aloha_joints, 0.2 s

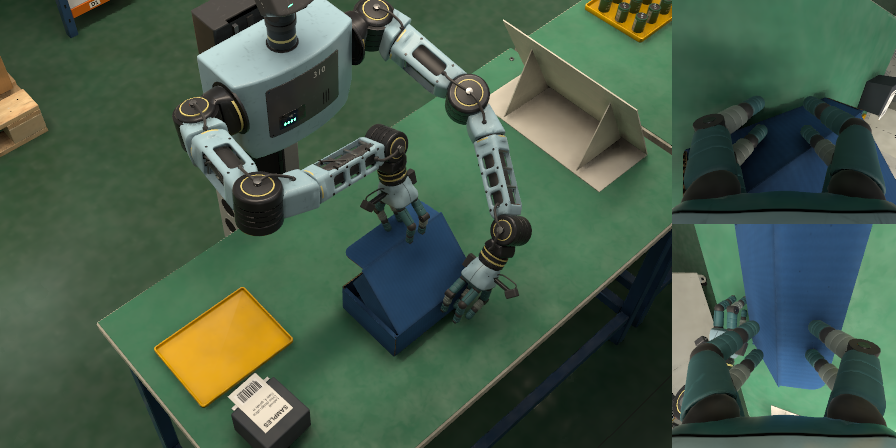R joints 100 17 -98 110 79 -83 -87, 427 14 1012, 31 0 -95, -95 -2 -31, 50, tips 18 -33 131, 19 33 131, -19 33 131, -19 -33 131. L joints 77 15 -109 44 -41 53 -82, 591 33 854, 0 -61 -79, 1 -79 61, 39, tips 18 28 131, 19 -28 131, -19 -28 131, -19 28 131. Torso joints 733. Base. Camera 1193 -817 2500, -46 39 -80, 65 76 -1
[1.344, 0.262, -1.899, 0.770, -0.714, 0.920, -1.430, 0.35, 0.018, 0.028, 0.131, 0.019, -0.028, 0.131, -0.019, -0.028, 0.131, -0.019, 0.028, 0.131, 1.739, 0.292, -1.716, 1.916, 1.374, -1.443, -1.515, 0.45, 0.018, -0.033, 0.131, 0.019, 0.033, 0.131, -0.019, 0.033, 0.131, -0.019, -0.033, 0.131, 0.733, 0.000, 0.000, 0.000]

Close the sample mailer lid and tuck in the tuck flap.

[1.343, 0.259, -1.898, 0.765, -0.714, 0.923, -1.432, 0.35, 0.018, 0.028, 0.131, 0.019, -0.028, 0.131, -0.019, -0.028, 0.131, -0.019, 0.028, 0.131, 1.730, 0.286, -1.734, 1.923, 1.342, -1.435, -1.497, 0.45, 0.018, -0.033, 0.131, 0.019, 0.033, 0.131, -0.019, 0.034, 0.132, -0.019, -0.033, 0.131, 0.733, 0.000, 0.000, 0.000]
